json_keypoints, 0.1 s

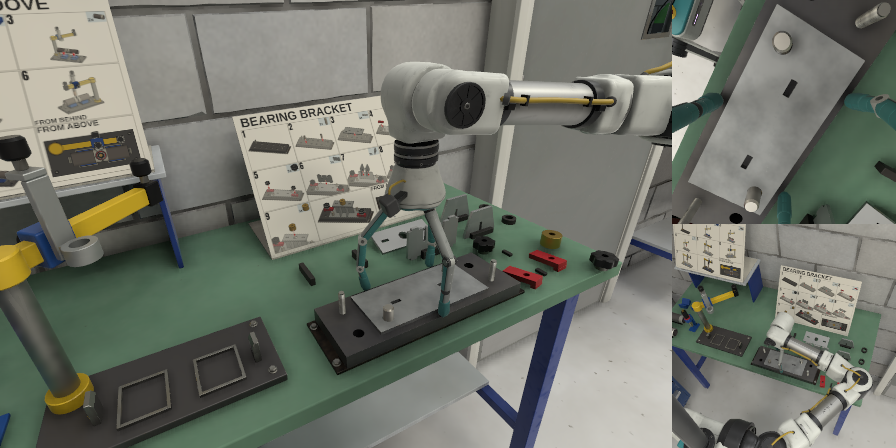R 529 -76 858, -2 0 -100, 100 -3 -1, 134, tips 0 -74 200, 63 37 200, -64 37 200. Base. Camera 142 244 1225, 80 -39 -46, -47 -88 -6
{"arm": {"points": [530.6, -75.6, 978.4, 451.6, -73.6, 859.6, 605.9, -78.4, 857.3], "thumb": [0.0, -73.7, 199.7], "index": [63.2, 37.1, 200.0], "middle": [-63.7, 37.3, 199.8]}, "base": [0.0, 0.0, 0.000]}

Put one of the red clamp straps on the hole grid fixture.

{"arm": {"points": [530.3, -76.2, 988.2, 451.6, -74.2, 869.4, 605.3, -79.0, 867.1], "thumb": [0.0, -73.4, 199.8], "index": [63.0, 36.5, 200.0], "middle": [-63.7, 37.2, 199.9]}, "base": [-0.2, 0.0, 0.000]}
